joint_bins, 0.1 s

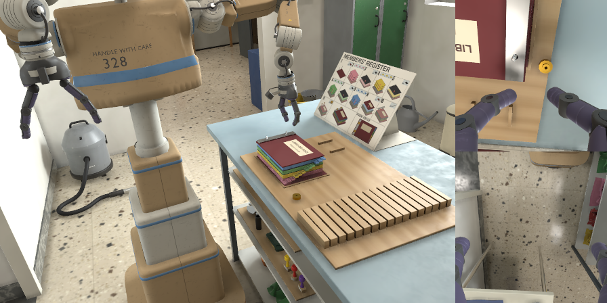R joints 126 7 -126 61 -84 45 44, 470 -217 394, 0 0 -100, 0 100 0, 126, tips 0 -74 146, 0 74 147. L joints 37 99 -71 128 -61 -19 124, 162 506 122, 0 8 -100, -99 -13 -1, 32, tips 0 25 146, 0 -23 147. Torso joints 652. Base. Camera 1310 -108 679, -85 26 -46, 34 93 -10

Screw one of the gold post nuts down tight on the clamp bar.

128 128 128 128 128 128 128 255 128 128 128 128 128 128 128 135 118 131 144 121 81 70 128 128 128 128 128 128 128 128 128 128
